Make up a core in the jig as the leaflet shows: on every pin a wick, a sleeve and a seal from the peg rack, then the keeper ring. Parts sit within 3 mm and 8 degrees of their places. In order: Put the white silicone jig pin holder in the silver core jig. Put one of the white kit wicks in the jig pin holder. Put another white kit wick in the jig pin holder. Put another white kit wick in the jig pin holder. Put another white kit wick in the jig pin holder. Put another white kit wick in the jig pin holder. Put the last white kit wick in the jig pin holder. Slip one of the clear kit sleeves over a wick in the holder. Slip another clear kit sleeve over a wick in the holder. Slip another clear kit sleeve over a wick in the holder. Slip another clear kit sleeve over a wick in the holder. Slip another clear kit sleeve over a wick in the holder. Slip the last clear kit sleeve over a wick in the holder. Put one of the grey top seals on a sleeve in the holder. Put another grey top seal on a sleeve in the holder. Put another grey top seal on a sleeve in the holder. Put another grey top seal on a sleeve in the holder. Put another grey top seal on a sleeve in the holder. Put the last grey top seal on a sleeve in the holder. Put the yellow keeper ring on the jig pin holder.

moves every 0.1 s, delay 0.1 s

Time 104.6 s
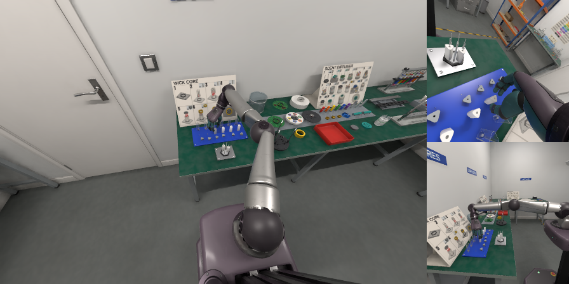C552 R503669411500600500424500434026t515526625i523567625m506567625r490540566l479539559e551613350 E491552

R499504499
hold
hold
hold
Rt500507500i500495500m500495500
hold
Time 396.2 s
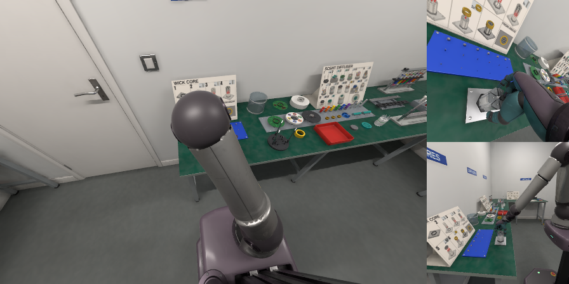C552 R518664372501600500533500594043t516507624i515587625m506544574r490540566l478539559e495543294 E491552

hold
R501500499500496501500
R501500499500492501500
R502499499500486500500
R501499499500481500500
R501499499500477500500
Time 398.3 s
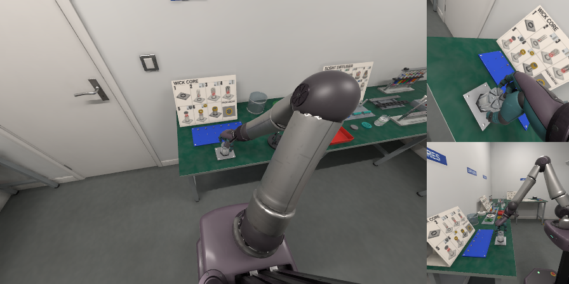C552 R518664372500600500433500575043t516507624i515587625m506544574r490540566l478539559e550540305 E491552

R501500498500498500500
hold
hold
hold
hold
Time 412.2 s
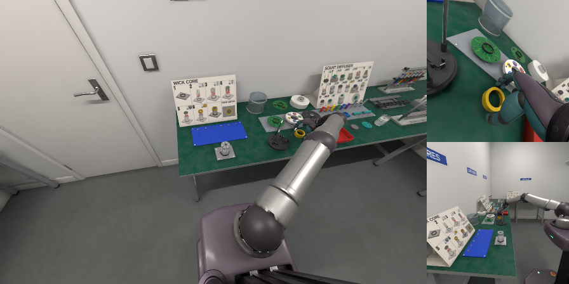C552 R645677409500600500472501596072t515503624i523591626m506590625r490540566l479539560e593602326 E491552

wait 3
R499500499t500512500i500489500m500488500
R499501499
Rt500511500i500489500m500489500
Rt500502500i500500499m500499500r500500499l500500499
Rt500507500i500499500m500498499r500500498l500500498
Rt501513499i500496500m500495499r500500497l500500497
Rt501514499m500494499r500500497
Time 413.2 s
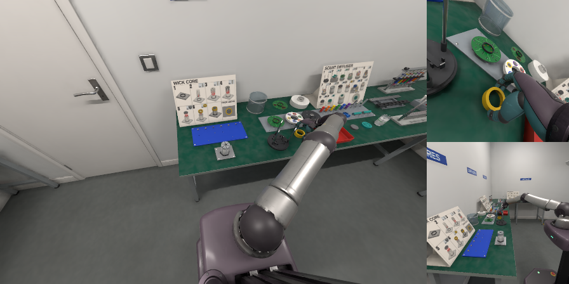C552 R645678409500600500472501596054t515513625i524582625m506581625r490540565l479539558e593602326 E491552

Rt501515498i499492499m500492498r500500497l501501497
Rm500491498r500500497
Rr500500497l501501498
Rr500500497l500500498
Rm500492499l500500498
Rr500501497l500500498
hold
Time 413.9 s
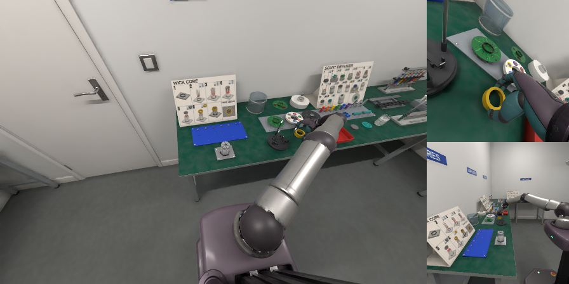C552 R644678409500600499472501596052t515513624i523580625m506580625r490540559l479540553e593602326 E491552

R499498499l500501498
R499492499
R500484499r499501499
R500471500
R499460500
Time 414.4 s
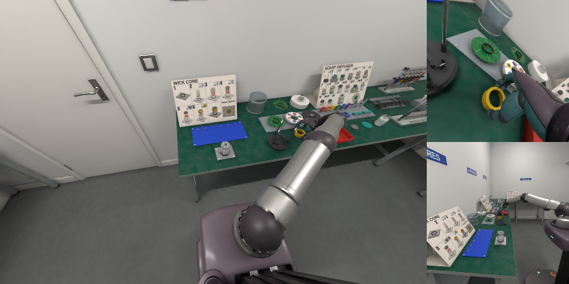C552 R645675409500600499472501596052t515513624i523580625m506580625r490541557l478541551e593600326 E491552

R498451500r500502499
R496445498
R495443497e495470494
R493443495
R488445493
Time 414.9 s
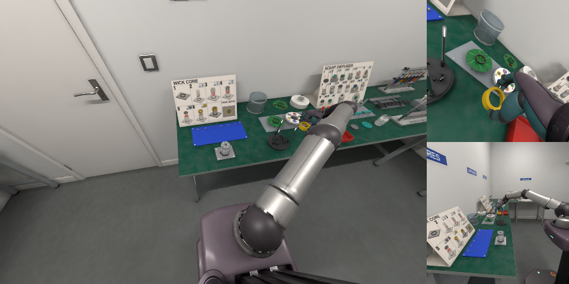C552 R644656409500600500472500596052t515513624i523580625m506580625r490543556l478541551e590589324 E491552

R480447490
R471453488
R465460487
R460469485500498500500
R455477484500495500500e472454483
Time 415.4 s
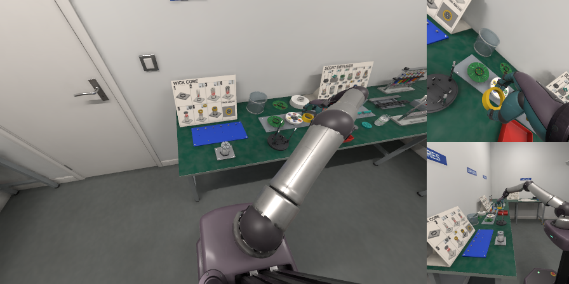C552 R635638406500600500472500596052t515513624i523580625m506580625r490543556l478541551e581569320 E491552

R451484482500489500500e476461482
R447489482500482500500e480468484
R442493482500477500500e482474486
R439496482500474500500e482477488
R437498482500473500500e482480489
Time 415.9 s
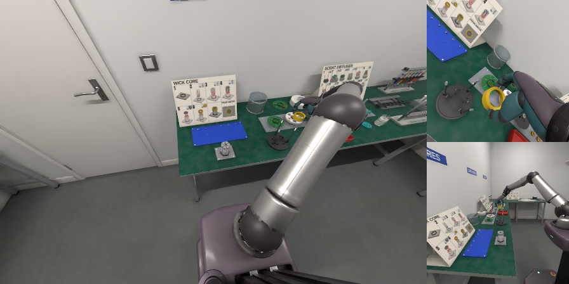C552 R615632399501600500454500589052t515513624i523580625m506580625r490543556l478541551e572555314 E491552

R435499482499473501500e482481490
R433499481499473501500
R432499480499473501500
R430499479500473500500
R429500479500473500500
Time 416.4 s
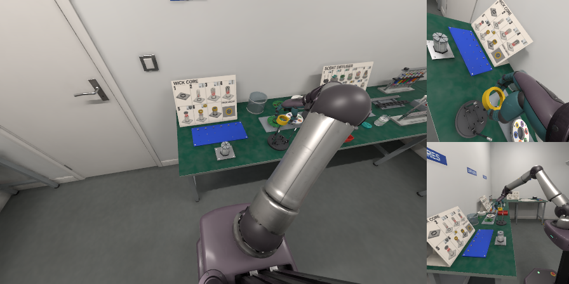C552 R589632393500600500425500566052t515513624i523580625m506580625r490543556l478541551e564547310 E491552

R429502479500473500500e480486490
R429505479500473500500e482489492
R429511479500473501500e484492495
R429515479500473501500e484494499
R430518479500473501500t500515498e485496502
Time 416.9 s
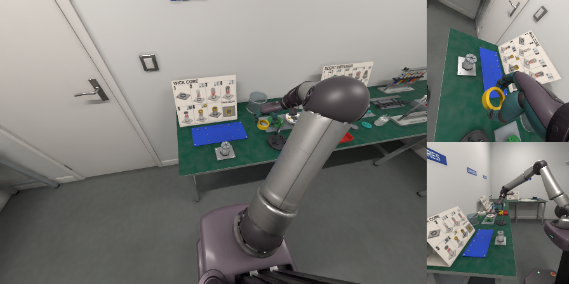C552 R561635385501600500406500534052t515513624i523580625m506580625r490543556l478541551e556543307 E491552

R431519478500474500500e485497503
R434520479499474500500
R436521480500474500500
R440522483500477500500
R446524484500482500500
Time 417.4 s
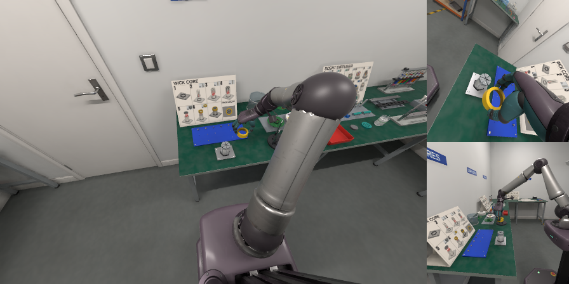C552 R534643377501600500400501499052t515513624i523580625m506580625r490543556l478541551e550542310 E491552

R454524487
R464524489
R475522492e498506510
R485520495
R493515496
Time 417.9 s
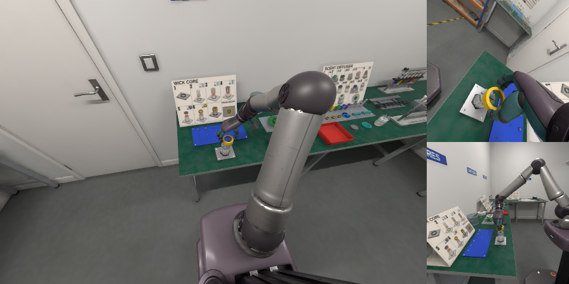C552 R518652373501600500401501486052t515513624i523580625m506580625r490543556l478541551e547544314 E491552

R497510497
R499505498
hold
hold
R500500499
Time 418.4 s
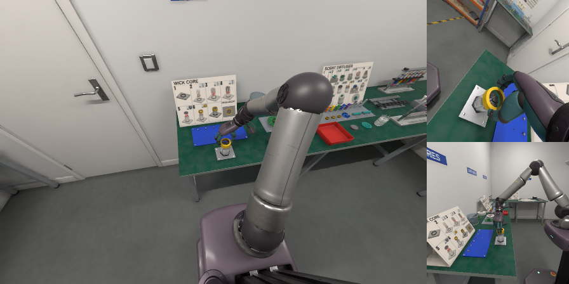C552 R517656373501600500401501486052t515513624i523580625m506580625r490543556l478541551e548545315 E491552

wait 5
R502500499
hold
hold
hold
hold
R501500498501500501500
R501500498502500501500
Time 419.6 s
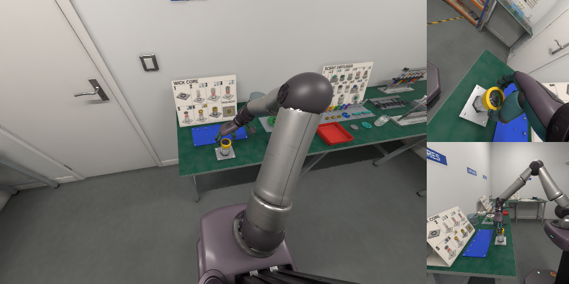C552 R517656373501600500401501486052t515513624i523580625m506580625r490543556l478541551e548545315 E491552

R501501498
hold
hold
hold
hold
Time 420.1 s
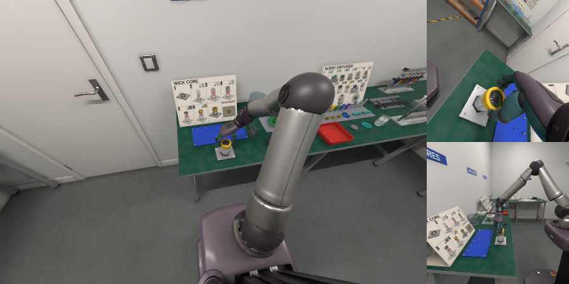C552 R517657372500600502401500486052t515513624i523580625m506580625r490543556l478541551e548545314 E491552

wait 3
R500500499
R500501499
R501502499
R501503499
R501503499
R500504499
R500504499
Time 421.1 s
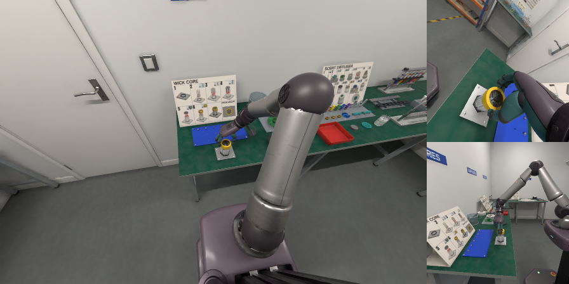C552 R518658372500600502401500486052t515513624i523580625m506580625r490543556l478541551e548546315 E491552

R500504499
R500503499
R500503500
R500503500
R500503500
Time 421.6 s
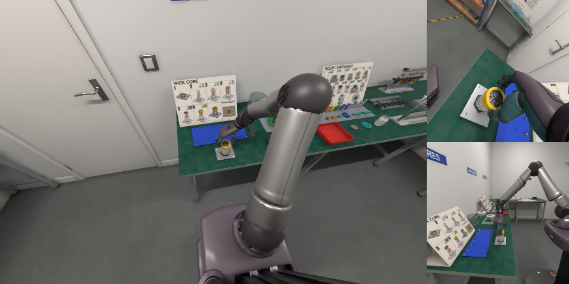C552 R517660372500600502401500486052t515513624i523580625m506580625r490543556l478541551e549546316 E491552

R500503499
hold
hold
hold
hold
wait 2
